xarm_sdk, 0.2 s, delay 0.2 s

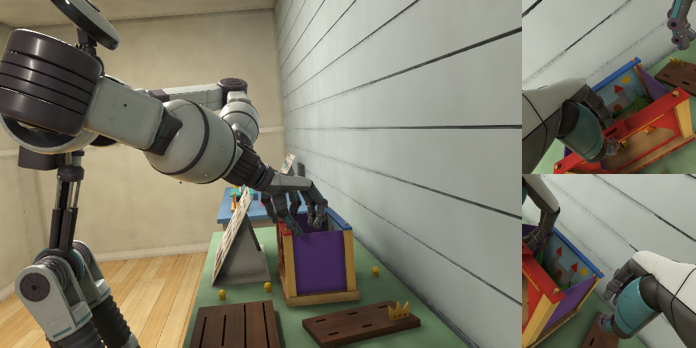R 612 -217 1005, 28 12 -95, 87 39 30, 27, tips 22 34 153, 30 81 155, 6 81 154. L 574 9 981, 3 1 -100, -100 2 -3, 19, tips 22 -38 153, 29 -77 154, 6 -77 155. Base. Camera 474 -1225 1252, 4 99 -11, 100 -5 -9
right.set_servo_cartesian([611.7, -216.5, 1004.9, 162.3, 0.1, 113.9])
right.set_gripper_position(190)
right.move_thumb(21.6, 34.3, 153.3)
right.move_index(30.1, 81.3, 154.6)
right.move_middle(5.7, 81.3, 154.2)
left.set_servo_cartesian([573.8, 8.7, 981.2, -178.5, 0.6, -91.3])
left.set_gripper_position(135)
left.move_thumb(21.5, -38.0, 153.1)
left.move_index(29.1, -77.3, 154.4)
left.move_middle(6.0, -77.3, 154.8)
base.move(0.0, 0.0, 0.0)

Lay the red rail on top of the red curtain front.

right.move_thumb(21.6, 33.6, 153.3)
right.move_index(29.5, 81.7, 154.0)
left.set_servo_cartesian([573.2, 8.7, 978.5, -178.4, 0.5, -91.4])
left.set_gripper_position(30)
left.move_thumb(22.0, -55.1, 148.1)
left.move_index(29.0, -66.2, 150.8)
left.move_middle(6.3, -70.3, 152.1)
base.move(0.1, 0.0, 0.0)
